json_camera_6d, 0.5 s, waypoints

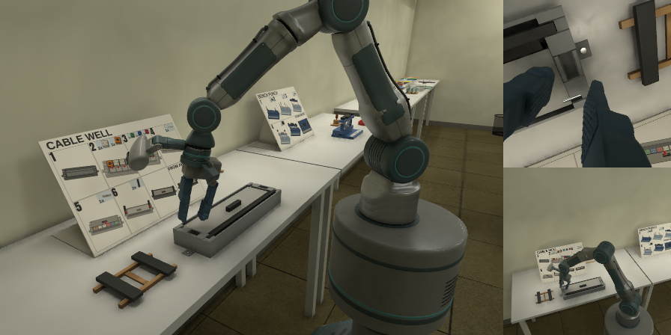R -160 116 804, -21 95 24, -89 -9 -45, 33. Base. Camera 469, 0 -94 -34
{"arm": {"position": [-0.160, 0.116, 0.804], "rotation": [0.403, 0.312, -0.860, -0.890, -0.085, -0.448], "gripper": 0.033}, "base": [0.000, 0.000, 0.000]}

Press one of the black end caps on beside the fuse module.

{"arm": {"position": [-0.198, 0.135, 0.750], "rotation": [0.729, 0.229, -0.645, -0.668, 0.037, -0.743], "gripper": 0.031}, "base": [0.000, 0.000, 0.000]}
